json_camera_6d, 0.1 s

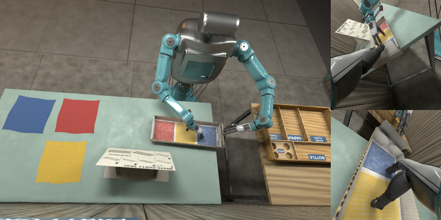R 212 176 1349, -13 48 87, 90 43 -10, 96, tips 16 -9 122, 21 105 124, 4 106 125. L 514 157 1322, -9 41 91, 98 -12 15, 30, tips 55 -104 74, 27 -143 97, 4 -154 100. Base. Camera 2076, 13 -42 -90
{"right": {"position": [0.212, 0.176, 1.349], "rotation": [0.425, -0.763, 0.487, 0.895, 0.434, -0.101], "gripper": 0.096, "thumb": [0.016, -0.009, 0.122], "index": [0.021, 0.105, 0.124], "middle": [0.004, 0.106, 0.125]}, "left": {"position": [0.514, 0.157, 1.322], "rotation": [-0.169, -0.902, 0.396, 0.982, -0.120, 0.147], "gripper": 0.030, "thumb": [0.055, -0.104, 0.074], "index": [0.027, -0.143, 0.097], "middle": [0.004, -0.154, 0.100]}, "base": [0.000, 0.000, 0.000]}

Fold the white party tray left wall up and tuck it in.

{"right": {"position": [0.207, 0.179, 1.366], "rotation": [0.423, -0.771, 0.476, 0.891, 0.449, -0.063], "gripper": 0.096, "thumb": [0.018, -0.007, 0.122], "index": [0.021, 0.105, 0.124], "middle": [0.005, 0.102, 0.127]}, "left": {"position": [0.533, 0.162, 1.326], "rotation": [-0.152, -0.905, 0.397, 0.983, -0.097, 0.155], "gripper": 0.029, "thumb": [0.055, -0.104, 0.074], "index": [0.027, -0.143, 0.097], "middle": [0.005, -0.151, 0.104]}, "base": [0.000, 0.000, 0.000]}
